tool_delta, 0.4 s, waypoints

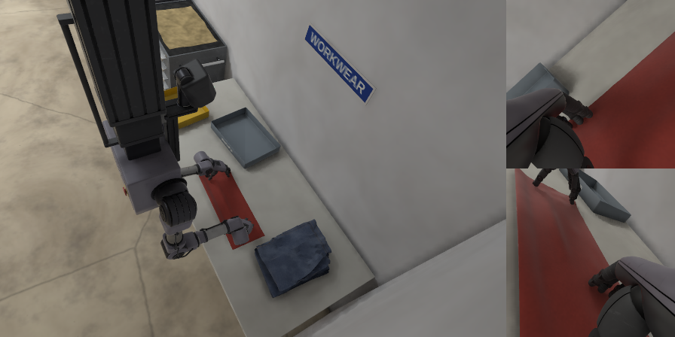R 179 1597 692, 0 100 2, 32 -2 95, 96, tips 15 -12 123, 26 105 125, 5 106 125, -16 106 122, -40 103 103. L 45 1597 1036, 1 100 1, -93 1 -36, 96, tips 15 12 123, 26 -104 125, 5 -106 125, -16 -107 122, -40 -102 103. Base. Camera 2415, 13 81 57, 99 -16 0

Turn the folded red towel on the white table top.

R500500508t500500500i500500500m500500500r500499500l500500500 L500500509t500500500i500499500m500500500r500500500l500500500
